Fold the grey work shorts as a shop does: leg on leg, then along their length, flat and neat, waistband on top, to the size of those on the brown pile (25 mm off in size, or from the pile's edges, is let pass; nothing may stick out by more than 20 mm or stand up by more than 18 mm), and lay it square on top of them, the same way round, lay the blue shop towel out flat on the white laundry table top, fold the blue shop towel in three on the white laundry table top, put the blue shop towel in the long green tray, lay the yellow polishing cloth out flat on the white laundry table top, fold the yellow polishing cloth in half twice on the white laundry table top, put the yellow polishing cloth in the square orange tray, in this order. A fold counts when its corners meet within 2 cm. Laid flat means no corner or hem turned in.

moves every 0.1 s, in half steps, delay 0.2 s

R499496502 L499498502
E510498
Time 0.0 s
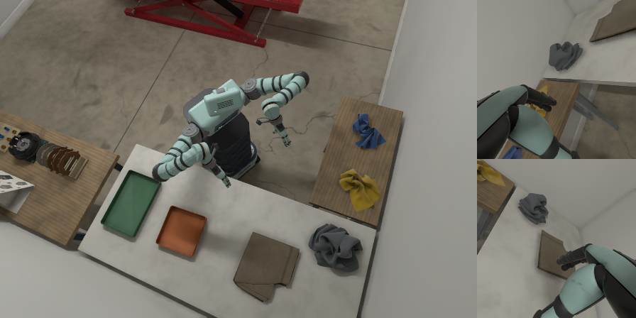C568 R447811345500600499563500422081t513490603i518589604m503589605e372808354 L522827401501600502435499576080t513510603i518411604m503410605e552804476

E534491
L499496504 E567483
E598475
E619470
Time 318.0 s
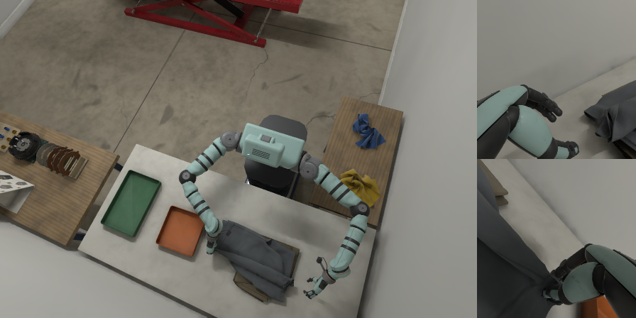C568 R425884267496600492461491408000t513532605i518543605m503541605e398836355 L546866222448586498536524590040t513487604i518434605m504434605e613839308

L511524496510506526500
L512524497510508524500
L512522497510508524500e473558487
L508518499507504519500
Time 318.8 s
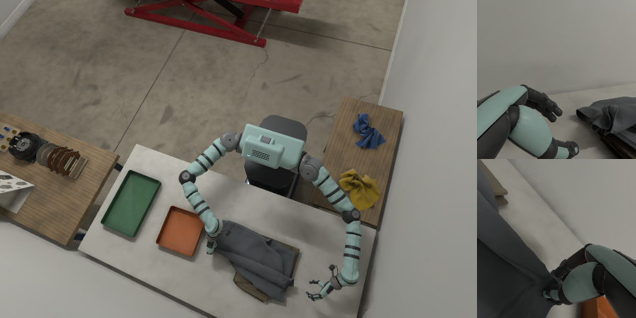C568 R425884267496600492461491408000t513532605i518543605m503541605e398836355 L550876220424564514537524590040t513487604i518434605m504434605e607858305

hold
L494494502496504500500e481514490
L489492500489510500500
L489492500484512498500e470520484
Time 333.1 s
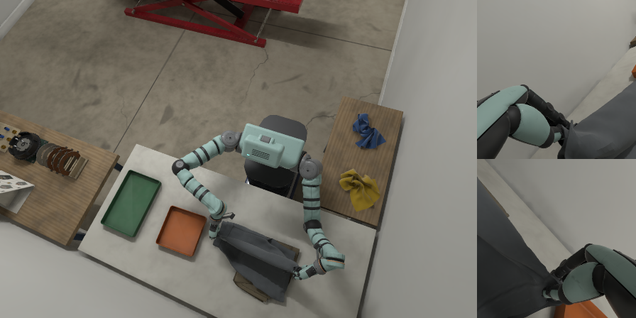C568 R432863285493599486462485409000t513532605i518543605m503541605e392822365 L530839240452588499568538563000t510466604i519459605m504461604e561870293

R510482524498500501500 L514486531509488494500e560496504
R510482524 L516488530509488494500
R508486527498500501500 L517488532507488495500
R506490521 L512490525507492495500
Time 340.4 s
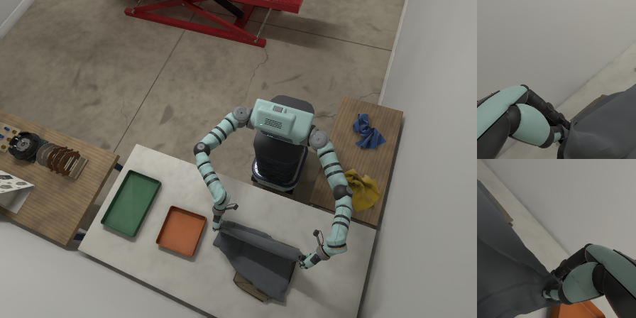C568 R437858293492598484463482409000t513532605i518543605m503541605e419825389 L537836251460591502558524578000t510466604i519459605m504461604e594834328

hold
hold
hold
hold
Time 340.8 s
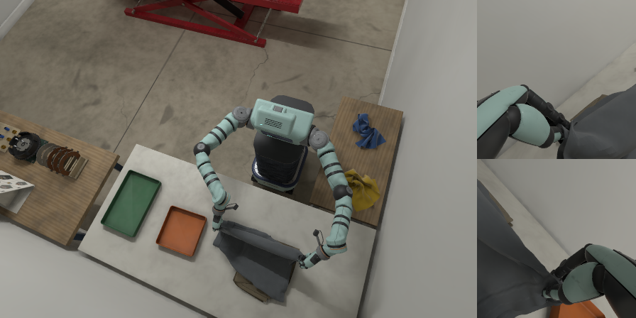C568 R437858293492598484463482409000t513532605i518543605m503541605e419825389 L537836251460592502558524578000t510466604i519459605m504461604e595835328

hold
R500496504 L500494506
R503494514 L505494518
R506490526 L510494532499498498500
R510488537502500499500 L517494549500496496500
R514488546 L521494560502496495500
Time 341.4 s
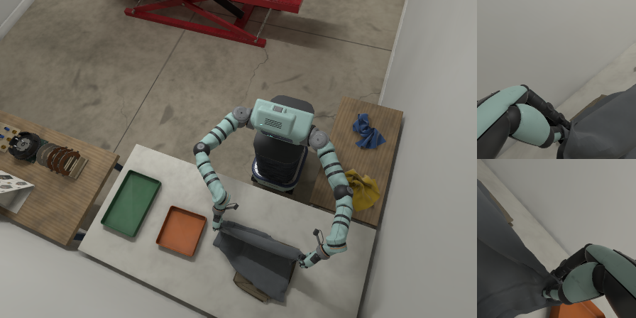C568 R437858294492598484463482409000t513532605i518543605m503541605e418825390 L537836253460592502558524578000t510466604i519459605m504461604e596835328

R514490548504500499500 L523498564502496495500
R512492547 L523502564502496493500
R511494545504502499500 L521504560502496493500
R514494546 L520504557502496495500
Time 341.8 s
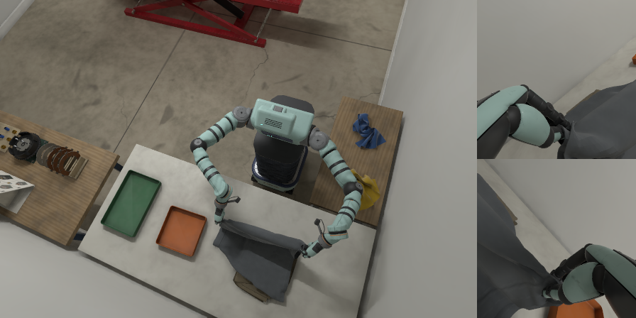C568 R440856303493599485463483409000t513532605i518543605m503541605e414822395 L541836264463593500556522580000t510466604i519459605m504461604e610837333

R514496548504500499500 L520504557504496494500
R512500547506500498500 L520508557506496493500
R511504545506500498500 L522516556506496493500
R510506543506500498500 L521524554507496491500
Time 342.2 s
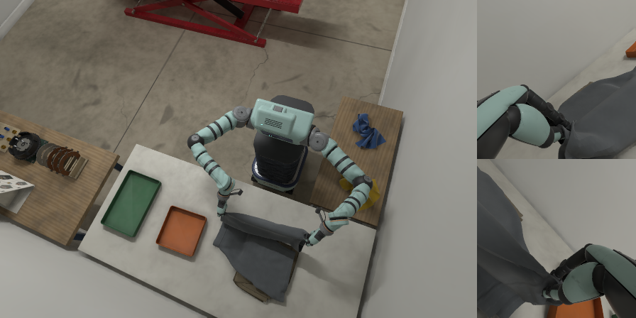C568 R443855313493599487462485409000t513532605i518543605m503541605e411819400 L546838276467595500554519582000t510466604i519459605m504461604e621835340

R511510541506500498500 L520534552507496491500
R511514539506500498500 L519538548506496493500
R511514539506500498500 L518538547506496493500
R508514538506500498500 L516538547507496491500
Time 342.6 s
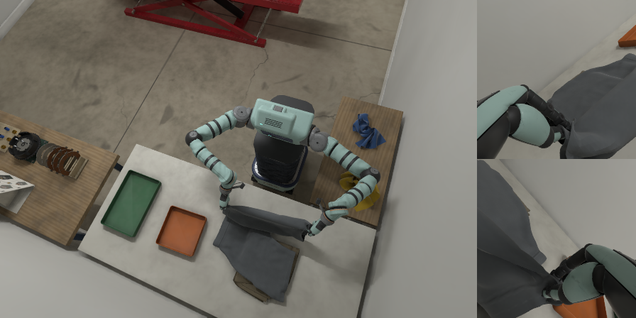C568 R446857322495599490462489408000t513532605i518543605m503541605e408818404 L551844288473596502551513585000t510466604i519459605m504461604e630831349

R507516536506500498500 L517538543505496492500
R507518536505500496500 L518538540505496492500
R509522533506500498500 L516542541505496492500
R509526533506500498500 L513546540503496492500t507467481
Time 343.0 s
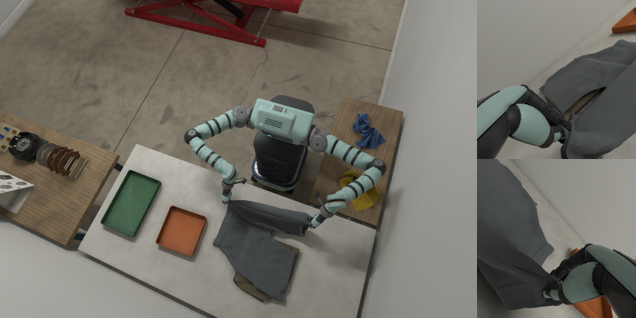C568 R449861330496600493462492408000t513532605i518543605m503541605e406819406 L554853297478597505549507587000t510466604i519459605m504461604e636826357

R507530534506500498500 L514548537503496492500
R506532532506500498500 L515548533503496492500
R505526524506500498500 L512540525503496492500
R503518518 L508528516
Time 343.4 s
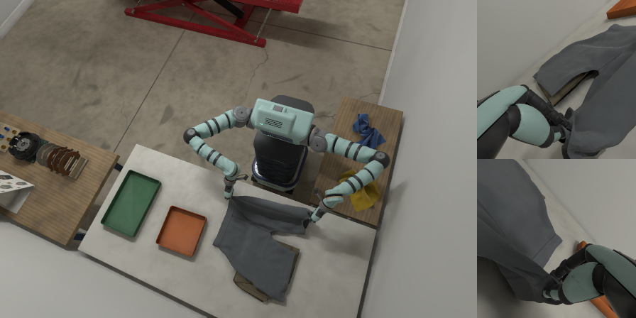C568 R451867337498600497462496408000t513532605i518543605m503541605e405820408 L557864306483598507547502588000t510466604i519459605m504461605e639819364

R502510510 L505514509
R500500504
hold
hold
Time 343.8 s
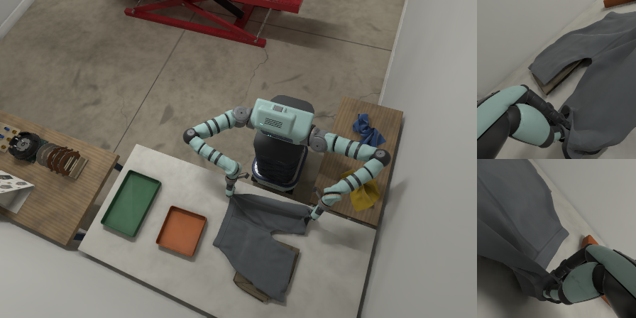C568 R452872341499600499462499408000t513532605i518543605m503541605e404822409 L559871309486599508545499589000t510466604i519459605m504461605e639818365

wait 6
R498502501 L500502494
R497506499 L495508487
R499508496 L491514478
R499508496 L488518470
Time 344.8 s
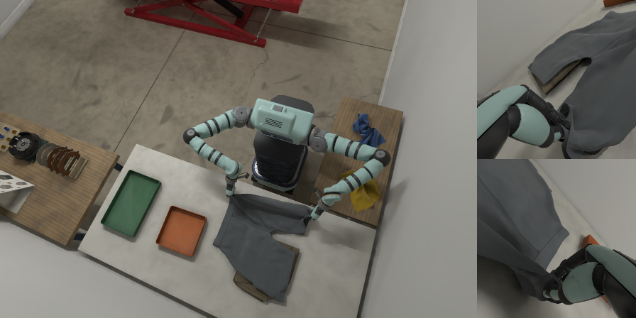C568 R453872341499600499462499408000t513532605i518543605m503541605e404822409 L559871308486599508545499589000t510465604i519459605m504461605e639819365

R497510497 L487520471
R497512497 L485522473
R499514496 L486524475
R499514496 L486524475
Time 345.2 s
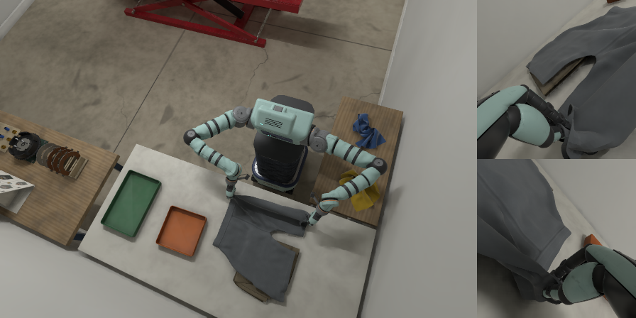C568 R452875340499600499462499408000t513532605i518543605m503541605e404824408 L556876302486599509545499589000t510465604i519459605m504461605e638829357

R499512496 L485524478
R499512498 L486522480
R500512500 L490516487
R498508501 L495510491
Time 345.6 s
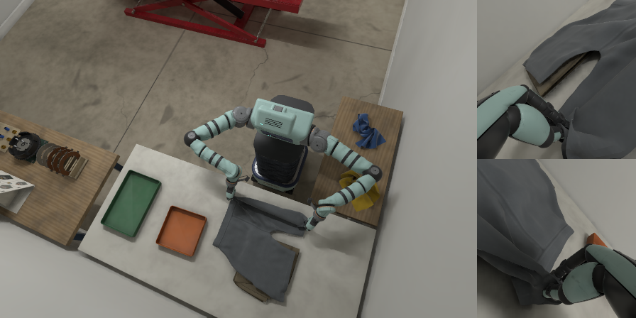C568 R452879338499600499462499408000t513532605i518543605m503541605e404826407 L553882296486599509545499589000t510465604i519459605m504461604e634839352

L497502497
R499498503
hold
hold
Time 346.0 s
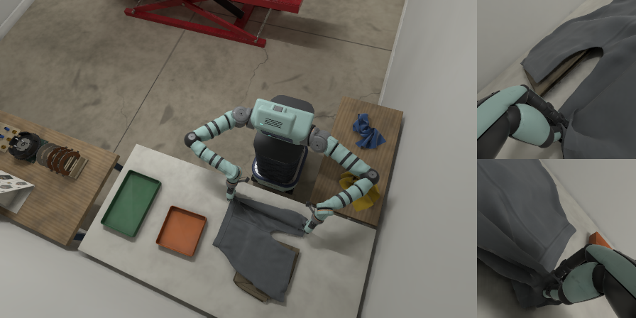C568 R452881338499600500462499408000t513532605i518543605m503541605e404827406 L551885294486599508545499589000t510465604i519459605m504461604e632842349

hold
hold
L500496500
hold
L501498502
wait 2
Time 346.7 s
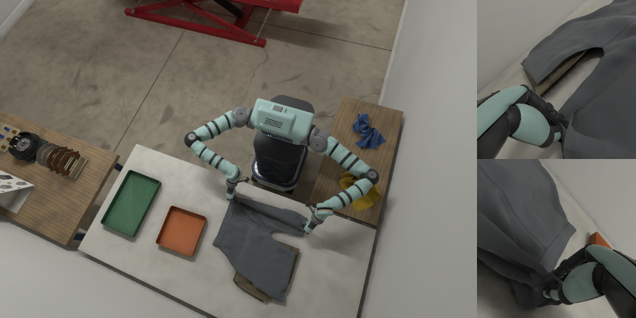C568 R452881338499600499462499408000t513532605i518543605m503541605e404827406 L551885294486599508545499589000t510465604i519459605m504461604e632843349

Lt507468482
Lt505478489i497515492m500503497
Lt503498498i499495500m499490500
Lt503513501i499485500m500485501
Lt503516501i500483500m500482501
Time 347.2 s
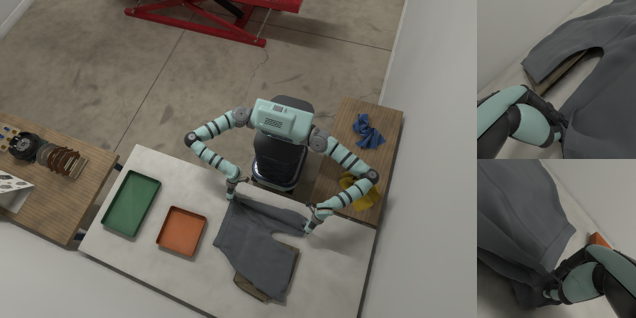C568 R452881338499600499462499408000t513532605i518543605m503541605e404827406 L551885294486599508545499589000t510465604i519458605m504460604e632843349

Lt503517501i499484499
Lt501507500i500493500m500494500
Lt500501500i500499500m500499500
hold
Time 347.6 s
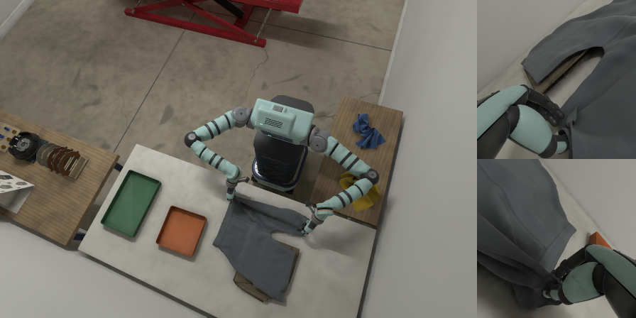C568 R452881338499600499462499408000t513532605i518543605m503541605e404827406 L551885293486599508545499589027t513481605i518440605m504441605e632843349

Li500502500
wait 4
L510494498
L523492493
L532492490
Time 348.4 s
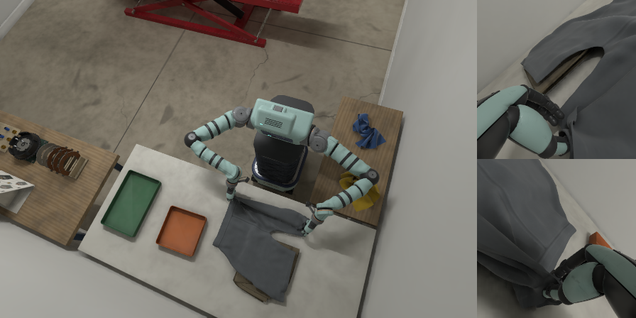C568 R452881338499600499462499408000t513532605i518543605m503541605e404827406 L551885294486599508545499589026t513480605i518442605m504441605e632843349

L538490487499500498500
L539486489499498496500
L539478491498496494500
L538470498497496493500
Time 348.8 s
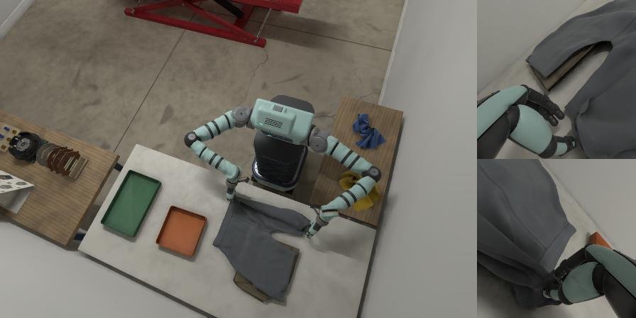C568 R452881338499600499462499408000t513532605i518543605m503541605e404827406 L558884291487599508545499589026t513480605i518442605m504441605e635839352

L535466501497496493500
L527468503498498494500
L516476502499498496500
L507486502
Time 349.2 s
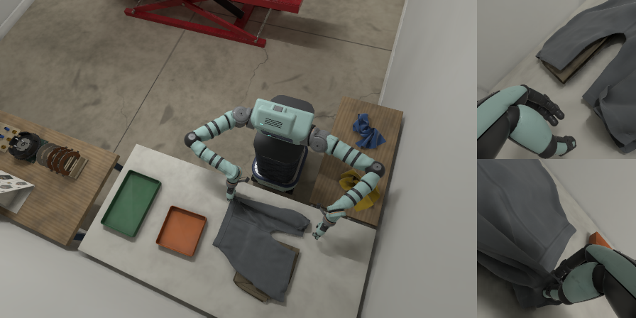C568 R452881338499600499462499408000t513532605i518543605m503541605e404827406 L566879289491599506542499591026t513480605i518442605m504441605e637833356

hold
hold
hold
L491496521497500499500t500506500i500494500m500494500
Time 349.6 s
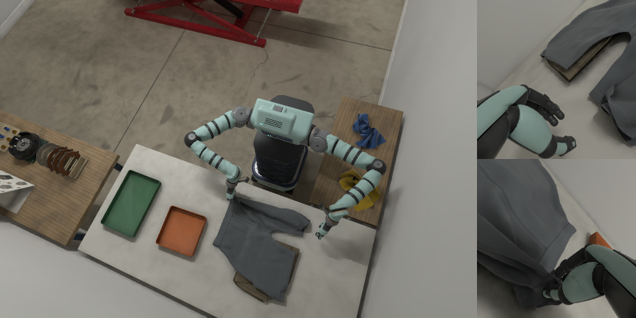C568 R452881338499600500462499408000t513532605i518543605m503541605e404827406 L569876289493600505542498591026t513480605i518442605m504441605e638830357

L483498539495500498500t500508500i500492500m500492500
L476498550493500494500
L470500557493500494500
L470506550494500496500
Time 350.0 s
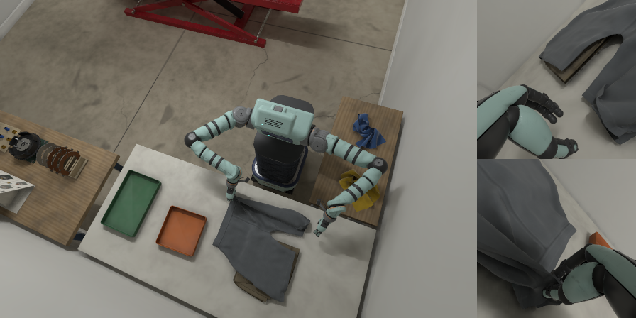C568 R452881338499600499462499408000t513532605i518543605m503541605e404827406 L566876294494600502541500591037t513486605i518436605m504435605e638828359

L472512539494500496500
L476522531496500495500
L478530526497500497500
L485530517497500499500
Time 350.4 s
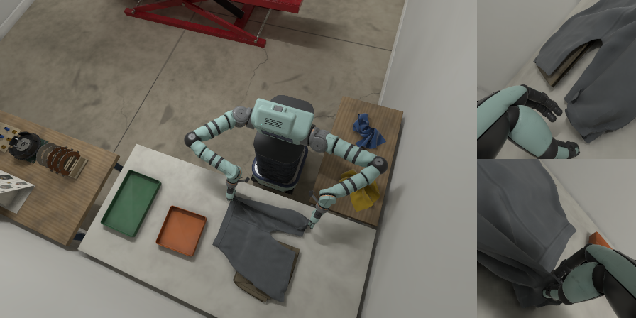C568 R452881338499600499462499408000t513532605i518543605m503541605e404827406 L560879304498600497541503591042t513488605i518434605m504433605e638827359

L495528508
L500524504499500498500
L499522503
L498522501
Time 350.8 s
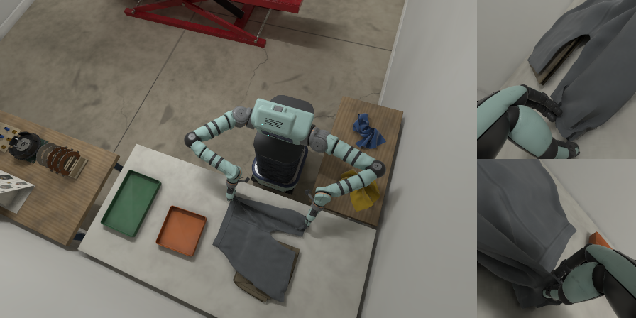C568 R452881338499600499462499408000t513532605i518543605m503541605e404827406 L558886306500600496541504591042t513488605i518434605m504433605e638833357

L501520502
L499514503
L499510503
hold
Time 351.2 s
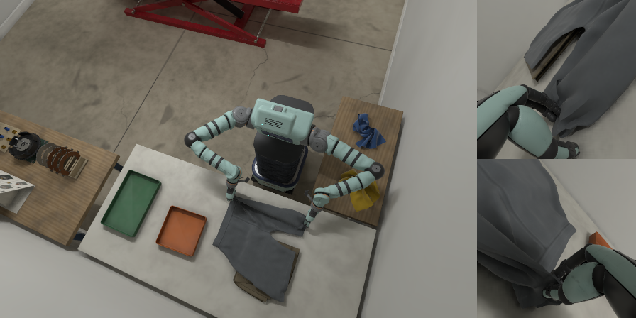C568 R452881338499600499462499408000t513532605i518543605m503541605e404827406 L557891306500600495541504591042t513488605i518434605m504433605e638837356

hold
Li500500501
hold
Lt500496500i500502500m500503500
Lt500495500i500505500m500505500
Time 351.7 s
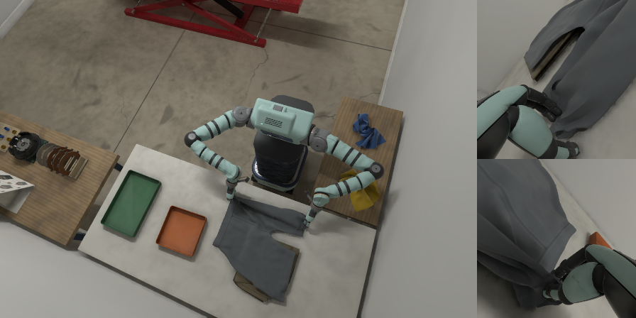C568 R452881338499600499462499408000t513532605i518543605m503541605e404827406 L557892306500600495541505591042t513488604i518434605m504433605e637838356

Lt500495500
Lt500495500i500505500m500505500
Lt500495500i500505500m500505500
L501506504t500496500i500505500m500505500
Lt500496500i500505500m500505500
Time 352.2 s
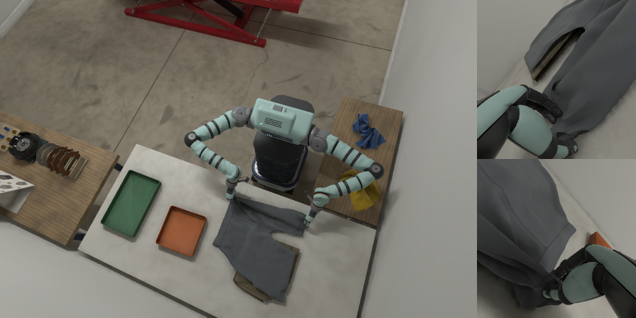C568 R452881338499600499462499408000t513532605i518543605m503541605e404827406 L557891306500600495541505591035t513484605i517436605m504437605e637838356

Lt500495500i500505500m500506500
Lt500495500i500505500m500506500
Lt500495500i500505500m500506500
Lt500495500i500506500m500507499
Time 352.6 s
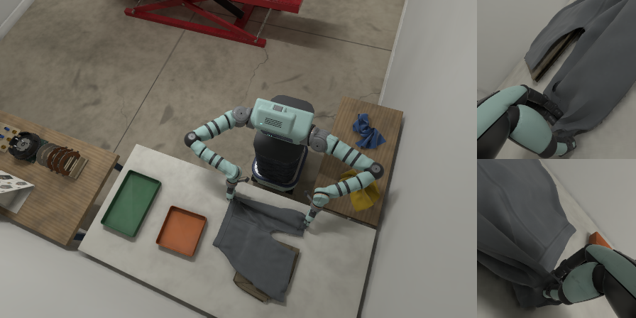C568 R452881338499600499462499408000t513532605i518543605m503541605e404827406 L557891306500600494541505591027t513480605i517438605m503442606e637838356

Lt500495500m500507499
Lt500495500i501506500m500507499
Lt500494500i501501500m500506500
Lt500494499m500506499
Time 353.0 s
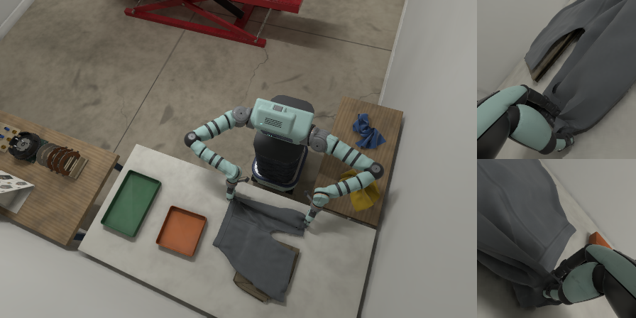C568 R452881338499600499462499408000t513532605i518543605m503541605e404827406 L557891306500600494541505591018t513475605i517442606m503447606e637838356

Lt500493499m500502499
hold
Lt500494500
Lt500494500
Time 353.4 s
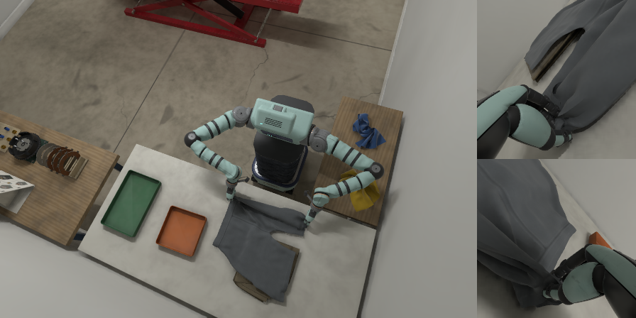C568 R452881338499600499462499408000t513532605i518543605m503541605e404827406 L557891306500600494541505591011t513470605i518443605m503449606e637838356

Lt500493499m500502499
Lt500491499
Lt501487495i500507498m500505498
Lt503475488i499515495m501510496
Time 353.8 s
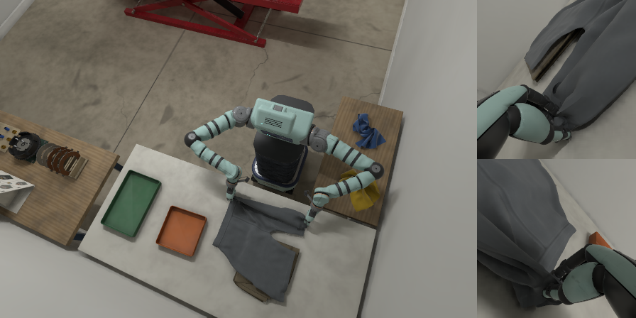C568 R452881338499600499462499408000t513532605i518543605m503541605e404827406 L557891306500600495541505591009t513467606i518443605m503448606e637838356

Lt505464480i499524491m501515494
Lt505465480m501514494
hold
hold
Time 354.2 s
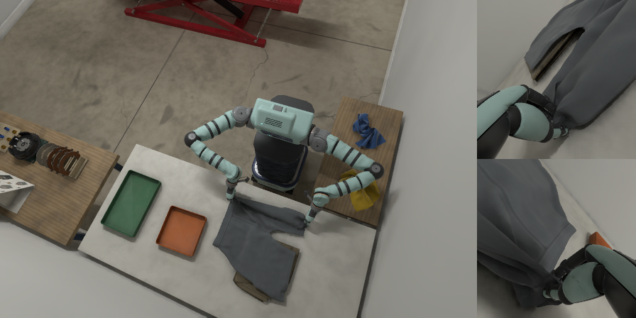C568 R452881338499600499462499408000t513532605i518543605m503541605e404827406 L557891306500600495541505591001t513462604i519447604m504450605e637838356

Lm500514494
hold
R501496502 L500502504
R503492507 L499488503502502499500
R503486514 L501468502500502500500
R503480518 L501446502498502501500
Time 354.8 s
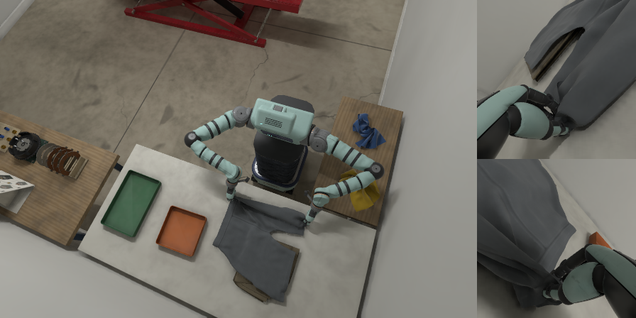C568 R452881338499600499462499408000t513532605i518543605m503541605e404827406 L557891306500600495541504591000t514462605i523449604m504450606e637837356

R503476518 L501434504498502501500
R503474514 L502432499498502501500
R503474507 L502430495499502503500
R499474503 L502430495500504506500
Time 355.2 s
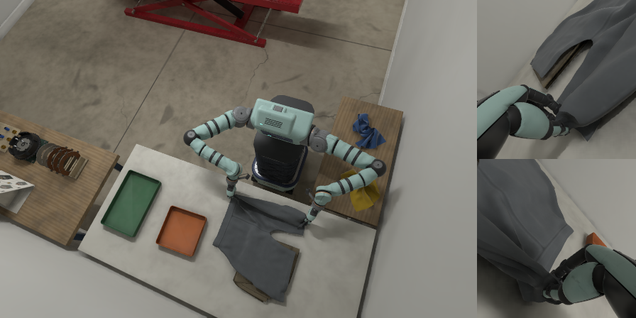C568 R453877341499600499462499408000t513532605i518543605m503541605e404825408 L557880306499600494543506590000t514462605i523449604m504450606e638831357

R498474501 L502434495499504509500
R500470500 L499434492497504510500
R499470498 L496434489499506509500
R499472498 L497434486499506509500
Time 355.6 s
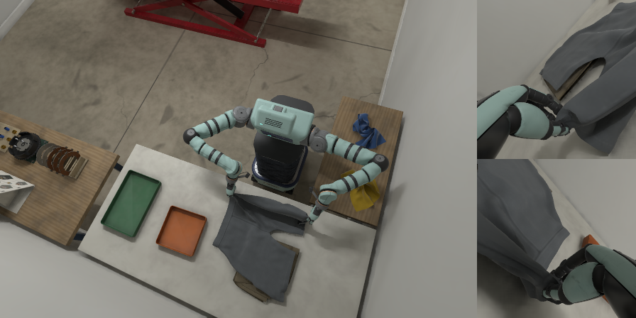C568 R453871342499600499462499408000t513532605i518543605m503541605e404822409 L557865304494600494545508589000t514462605i523449604m504450606e638823361

R497474499 L496434484497504510500
R497474497 L495436482497504510500
R496472495 L492440479499506509500
R495474493 L488442475500506511500
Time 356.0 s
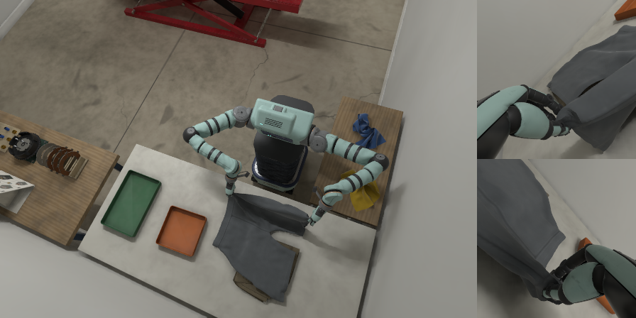C568 R453865341499600499462499408000t513532605i518543605m503541605e405819409 L556851300487599493547512587000t514462605i523449604m504450606e638821361

R494476490 L486442469498506511500
R495476487 L486442465498506511500
R495476487 L488448464499504509500
R496482491e502506493 L490460469498502507500
